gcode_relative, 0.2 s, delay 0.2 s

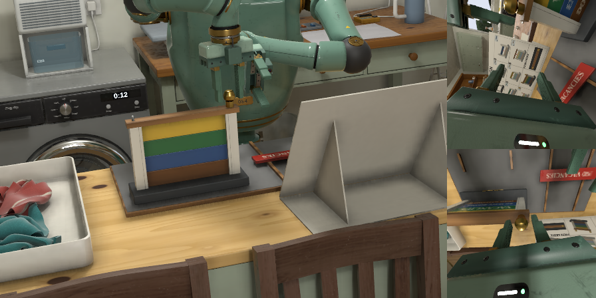R 602 -72 1082, 0 0 -100, -35 94 0, 41. L 505 21 1057, 94 16 -31, -31 -5 -95, 69. Camera 2184 -195 1550, -93 6 -35, 9 99 -7

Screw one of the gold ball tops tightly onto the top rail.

T1 G91 G1 X-0.6 Y-0.2 Z0.6 A0.1 B0.0 C25.5 S40.5
